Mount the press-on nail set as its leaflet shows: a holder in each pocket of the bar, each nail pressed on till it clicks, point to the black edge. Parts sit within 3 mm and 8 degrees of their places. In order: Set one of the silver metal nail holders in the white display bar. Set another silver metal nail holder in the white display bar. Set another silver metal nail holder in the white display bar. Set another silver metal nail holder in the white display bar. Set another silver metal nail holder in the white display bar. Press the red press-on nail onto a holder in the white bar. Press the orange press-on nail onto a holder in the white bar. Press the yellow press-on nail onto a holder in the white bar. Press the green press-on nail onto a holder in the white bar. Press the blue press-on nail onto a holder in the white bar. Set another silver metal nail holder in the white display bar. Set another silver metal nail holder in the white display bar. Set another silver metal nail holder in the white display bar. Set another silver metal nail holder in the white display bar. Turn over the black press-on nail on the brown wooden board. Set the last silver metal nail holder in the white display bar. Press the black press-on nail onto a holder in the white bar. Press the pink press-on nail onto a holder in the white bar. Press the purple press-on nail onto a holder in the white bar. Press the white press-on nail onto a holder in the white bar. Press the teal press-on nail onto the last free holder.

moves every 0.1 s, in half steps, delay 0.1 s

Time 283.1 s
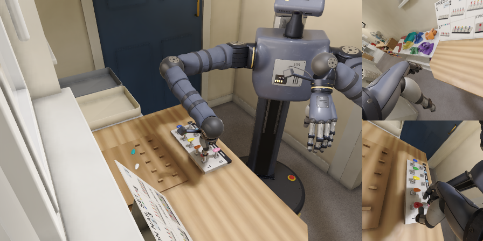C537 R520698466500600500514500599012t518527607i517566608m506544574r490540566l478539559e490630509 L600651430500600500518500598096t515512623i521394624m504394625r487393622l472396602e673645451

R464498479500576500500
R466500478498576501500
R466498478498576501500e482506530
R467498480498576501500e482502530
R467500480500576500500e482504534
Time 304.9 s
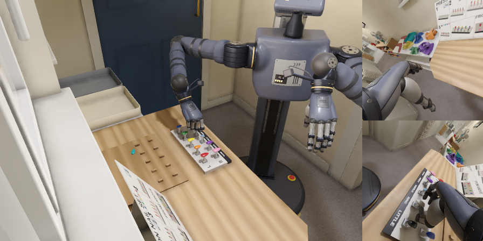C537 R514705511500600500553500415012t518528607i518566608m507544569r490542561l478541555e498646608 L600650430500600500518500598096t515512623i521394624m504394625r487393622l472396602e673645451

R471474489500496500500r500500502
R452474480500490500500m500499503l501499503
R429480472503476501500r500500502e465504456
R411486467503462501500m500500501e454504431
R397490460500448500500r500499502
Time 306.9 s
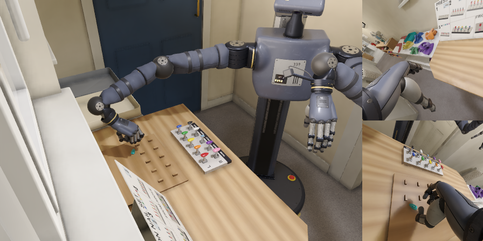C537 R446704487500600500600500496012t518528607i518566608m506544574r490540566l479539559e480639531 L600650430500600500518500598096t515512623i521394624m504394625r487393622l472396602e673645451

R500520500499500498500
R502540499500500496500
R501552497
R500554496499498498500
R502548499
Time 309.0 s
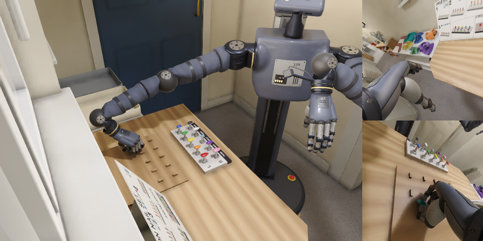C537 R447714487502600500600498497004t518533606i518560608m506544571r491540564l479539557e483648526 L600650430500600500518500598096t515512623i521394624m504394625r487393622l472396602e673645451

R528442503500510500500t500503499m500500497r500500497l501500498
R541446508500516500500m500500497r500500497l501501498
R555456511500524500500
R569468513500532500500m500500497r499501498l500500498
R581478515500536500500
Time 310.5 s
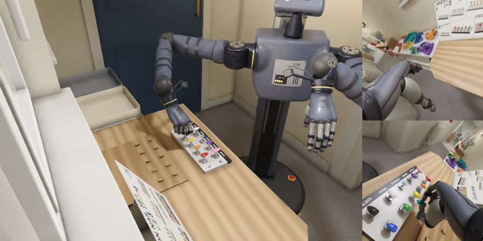C537 R505700497499600501559501420004t518533607i519559608m506545565r490542557l479541552e486635591 L600650430500600500518500598096t515512623i521394624m504394625r487393622l472396602e673645451

R590510517499520498500e508494514
R572518514e501496502
R543526507
R518522501
R504512500
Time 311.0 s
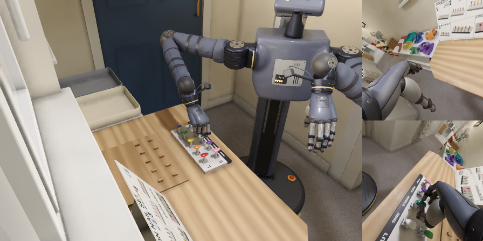C537 R521704499500600500552500415004t518533607i519559608m506545565r490542557l479541552e486634591 L600650430500600500518500598096t515512623i521394624m504394625r487393622l472396602e673645451

R501504502500502500500
hold
R500498500
hold
R497502499500502500500
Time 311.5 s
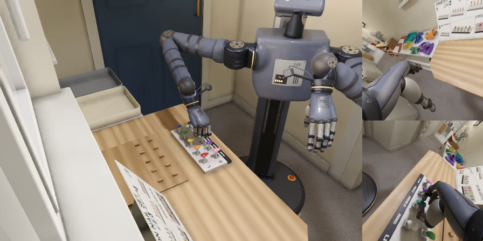C537 R521705499500600500551500414004t518533607i519559608m506545565r490542557l479541552e486634591 L600650430500600500518500598096t515512623i521394624m504394625r487393622l472396602e673645451

R497504499500506500500
R498506501500506500500
R500508500
R500510500
R500508500
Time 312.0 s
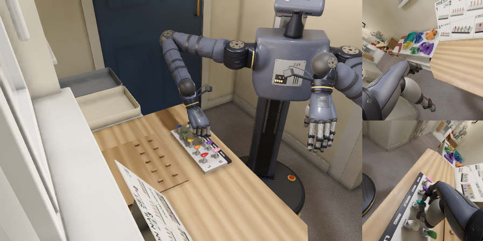C537 R521707499500600500549500413004t518533607i519559608m506545565r490542557l479541552e486633591 L600650430500600500518500598096t515512623i521394624m504394625r487393622l472396602e673645451

R501506502
hold
R500500500
hold
hold
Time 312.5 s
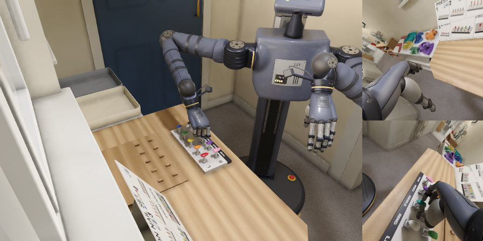C537 R521707499500600500549500413004t518533606i519559607m506545565r490542557l479541552e486633591 L600650430500600500518500598096t515512623i521394624m504394625r487393622l472396602e673645451

hold
hold
hold
R500500500t500502499i500498500
Rt500501500i500499500
Rt500498500i500501500
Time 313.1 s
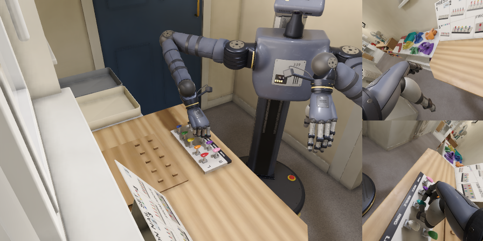C537 R521707499500600500549500413004t518533607i518559608m506545565r490542557l479541552e486633591 L600650430500600500518500598096t515512623i521394624m504394625r487393622l472396602e673645451

Rt500497501i500503500
Rt500496500i500504500
R500498500t500498500i499504500m500499504r500499502l500499502
R500494500m500500506r501497503l501497503
R500492500m500500506r500499506l500499505
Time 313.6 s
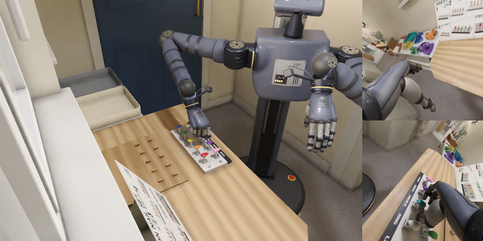C537 R521706499500600500549500413010t518529607i518564608m506544569r490540559l479540554e486633591 L600650430500600500518500598096t515512623i521394624m504394625r487393622l472396602e673645451

R500488500m500500505l500500504
R500480500m500500502r500500503
R500472500m500500502r500500502l500500502
R500468500r500500502
R500478500
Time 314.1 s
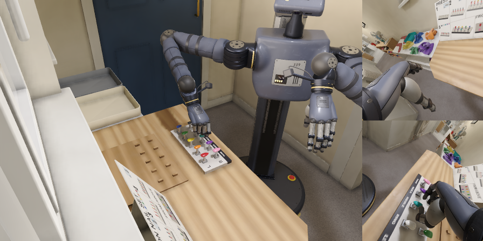C537 R521700499500600500549500413010t518529607i517565608m506544573r490540565l478539559e487633593 L600650430500600500518500598096t515512623i521394624m504394625r487393622l472396602e673645451

Rm500500501
Rl501500501
hold
R500496500t499496500i499504500
R501472502t498489501i498512500
R501446502t497485507i498519510
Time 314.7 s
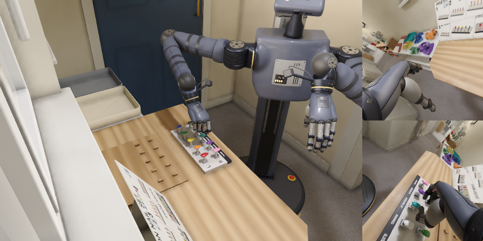C537 R521698499500600500549500413014t517526607i517567608m506544574r490540566l479539560e487633594 L600650430500600500518500598096t515512623i521394624m504394625r487393622l472396602e673645451

R499430498t498483514i498520517
R497424493t498476515i499525513e499514498
R493430488t500476508i501519504
R488442483t502483501i501511499
R487458480t501492499
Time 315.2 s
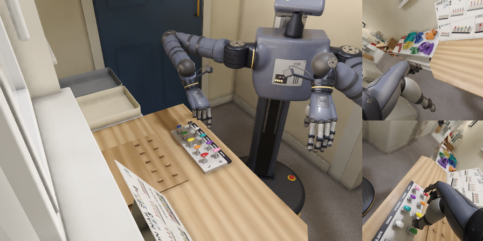C537 R520679497500600500549500413066t515493624i515603624m506544574r490540566l479539560e487635593 L600650430500600500518500598096t515512623i521394624m504394625r487393622l472396602e673644451

R482470475
R473486464
R468500457
R475512463
R484518474
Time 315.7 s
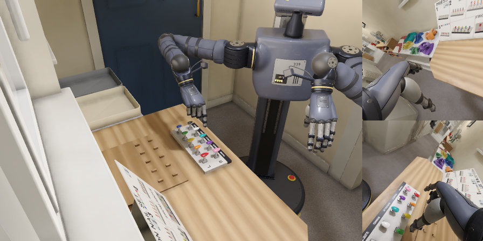C537 R513675488500600500549500413072t515488623i515605624m506544574r490540566l479539560e483635584 L600650430500600500518500598096t515512623i521394624m504394625r487393622l472396602e673644451

R493514488
hold
hold
hold
hold
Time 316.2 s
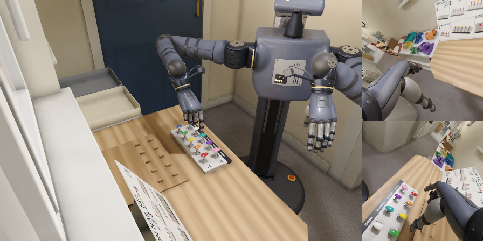C537 R511677486500600500549500413072t515488623i515605624m506544574r490540566l479539560e482635583 L600650430500600500518500598096t515512623i521394624m504394625r487393622l472396602e673644451

hold
hold
hold
hold
hold
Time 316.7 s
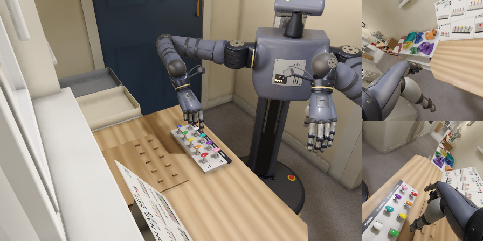C537 R511677486500600500549500413072t515488623i515605624m506544574r490540566l479539560e482635583 L600650430500600500518500598096t515512623i521394624m504394625r487393622l472396602e673644451

hold
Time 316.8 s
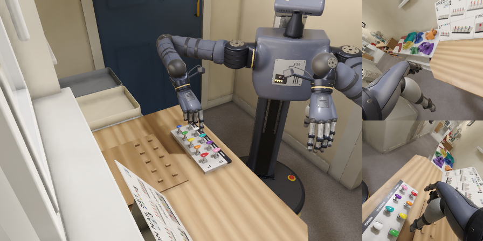C537 R511677486500600500549500413072t515488623i515605624m506544574r490540566l479539560e482635583 L600650430500600500518500598096t515512623i521394624m504394625r487393622l472396602e673644451

hold
hold
hold
hold
hold
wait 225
done
